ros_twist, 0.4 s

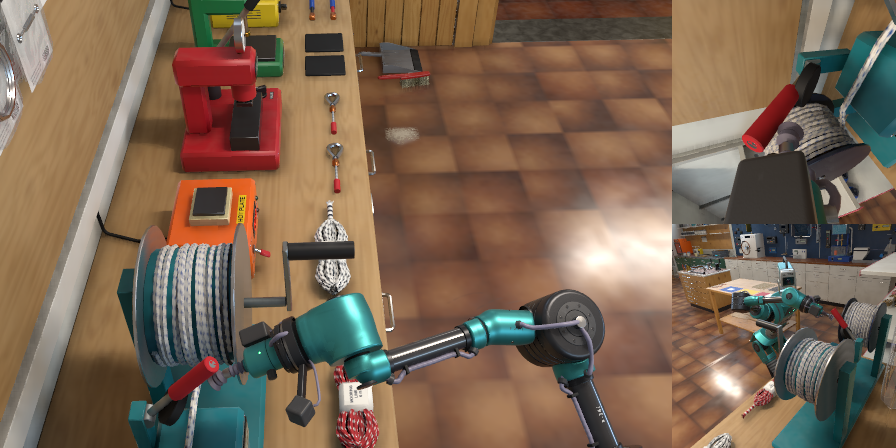R 596 -375 352, 92 16 -34, -28 -31 -91, 40. Camera 454 144 1094, -2 -73 -68, -100 4 -1

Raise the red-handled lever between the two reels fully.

twist: {linear: {x: -0.195, y: 0.012, z: -0.009}, angular: {x: 0.00, y: 0.00, z: 0.00}}
gripper: {position: 0.040}
